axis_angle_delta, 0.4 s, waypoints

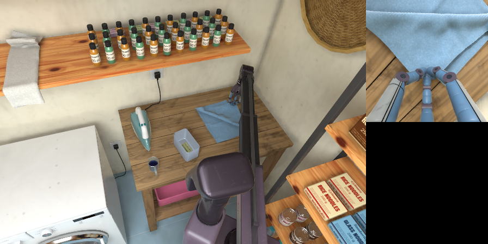R 925 319 58, -27 6 -96, 50 86 -9, 2, tips 0 -8 147, 7 4 148, -10 6 147. Camera -288 156 1250, 59 25 -77, 44 -90 4

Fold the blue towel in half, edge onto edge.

position: -2.2 0.0 -0.5; rotation: 0.46 -0.89 -0.03 13.9; gripper: 5.2; thumb: 0.0 3.5 -2.8; index: -4.0 -2.3 -4.4; middle: 4.1 -2.4 -4.2
